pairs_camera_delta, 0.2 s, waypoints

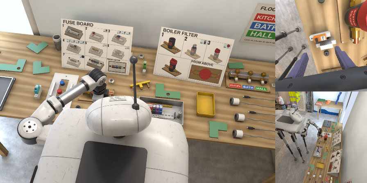R -191 60 1446, -5 56 83, 10 -82 56, 68. Base. Camera 2237, 5 -56 -83

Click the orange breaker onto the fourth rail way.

position x=-16 y=+9 z=+15 rotation rx=+0.0 ry=-0.3 rz=+0.2 | base forward=+0 left=+0 turn_left=+0.0
